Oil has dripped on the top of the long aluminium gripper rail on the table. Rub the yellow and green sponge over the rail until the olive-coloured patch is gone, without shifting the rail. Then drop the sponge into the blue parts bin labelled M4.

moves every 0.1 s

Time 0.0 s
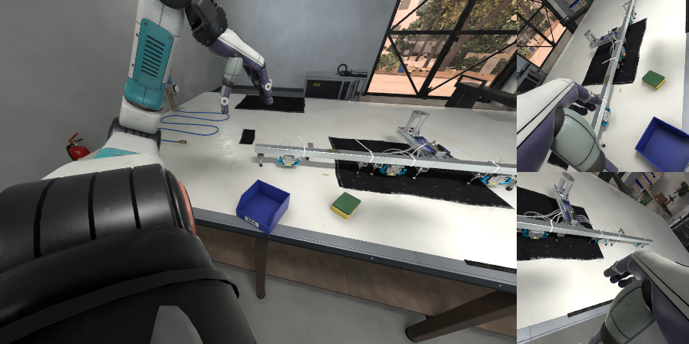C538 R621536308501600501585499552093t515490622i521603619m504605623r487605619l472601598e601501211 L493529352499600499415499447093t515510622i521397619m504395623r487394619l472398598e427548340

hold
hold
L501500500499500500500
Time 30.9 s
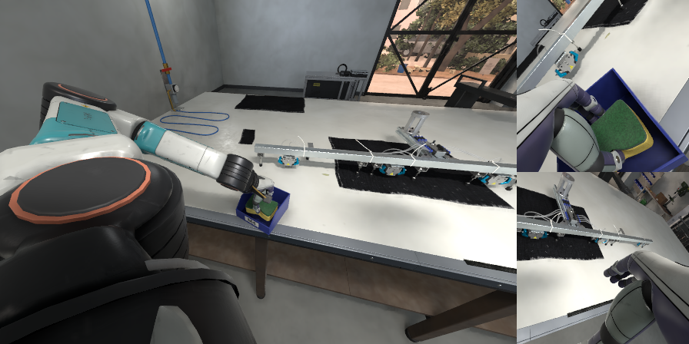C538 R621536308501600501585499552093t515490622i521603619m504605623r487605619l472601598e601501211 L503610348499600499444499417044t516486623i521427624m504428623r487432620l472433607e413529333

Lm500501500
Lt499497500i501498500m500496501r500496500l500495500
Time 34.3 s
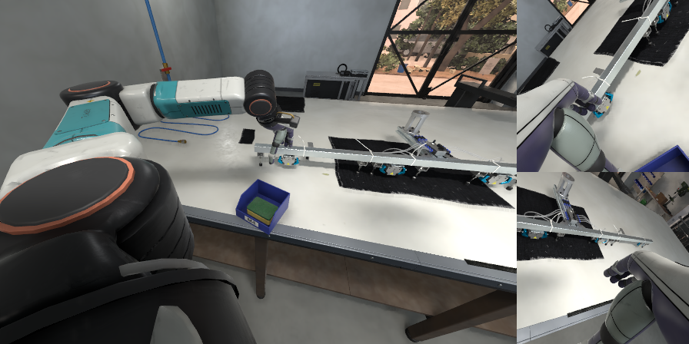C538 R621536308501600501585499552093t515490622i521603619m504605623r487605619l472601598e601500211 L517571369499600499444499417093t514510622i521397619m504395623r487394619l472399599e421528339

hold
hold
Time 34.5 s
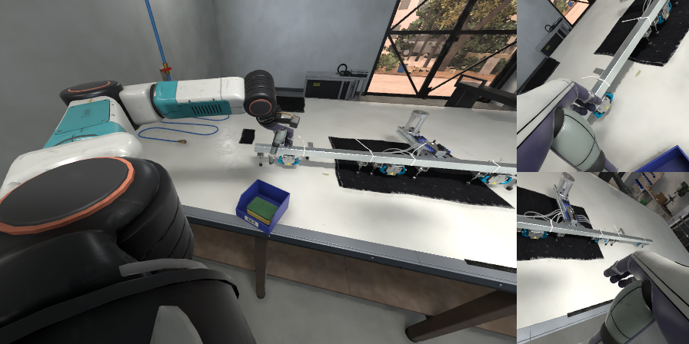C538 R621536308501600501585499552093t515490622i521603619m504605623r487605619l472601598e601500211 L517572369499600499444499417093t514510622i521397619m504395623r487394619l472399599e421528339

hold
hold
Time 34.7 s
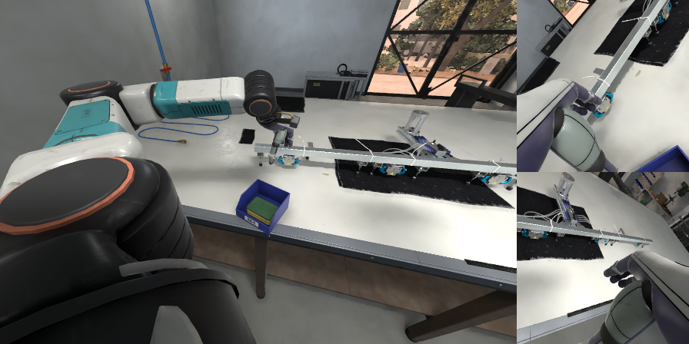C538 R621536308501600501585499552093t515490622i521603619m504605623r487605619l472601598e601500211 L517572369499600499444499417093t514510622i521397619m504395623r487394619l472399599e421528339

hold
hold
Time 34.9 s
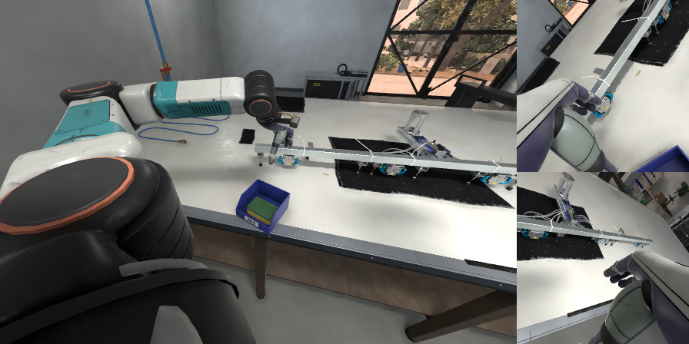C538 R621536308501600501585499552093t515490622i521603619m504605623r487605619l472601598e601500211 L517572369499600499444499417093t514510622i521397619m504395623r487394619l472399599e421528339

hold
hold
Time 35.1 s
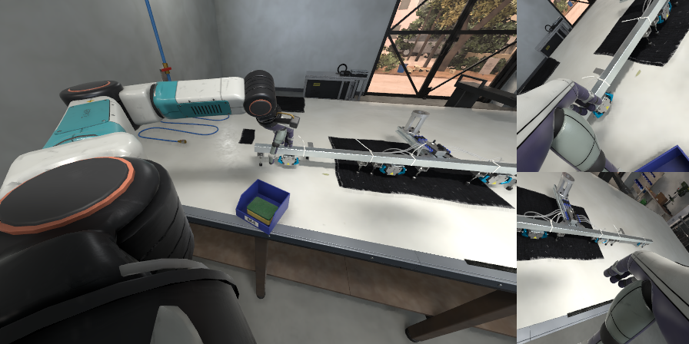C538 R621536308501600501585499552093t515490622i521603619m504605623r487605619l472601598e601500211 L517572369499600499444499417093t514510622i521397619m504395623r487394619l472399599e421528339

hold
hold
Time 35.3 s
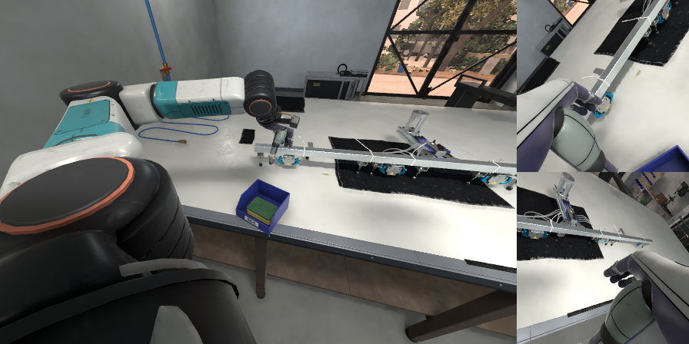C538 R621536308501600501585499552093t515490622i521603619m504605623r487605619l472601598e601500211 L517572369499600499444499417093t514510622i521397619m504395623r487394619l472399599e421528339

hold
hold
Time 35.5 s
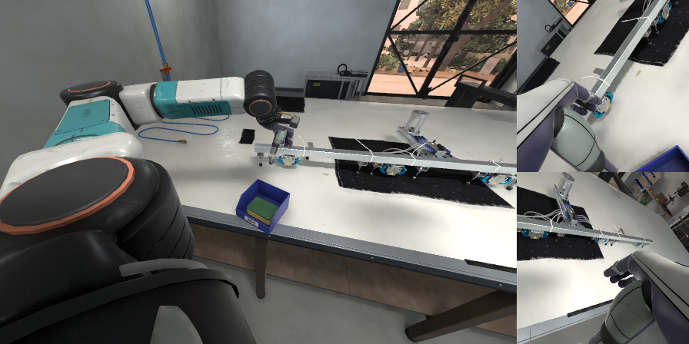C538 R621536308501600501585499552093t515490622i521603619m504605623r487605619l472601598e601500211 L517572369499600499444499417093t514510622i521397619m504395623r487394619l472399599e421528339

done
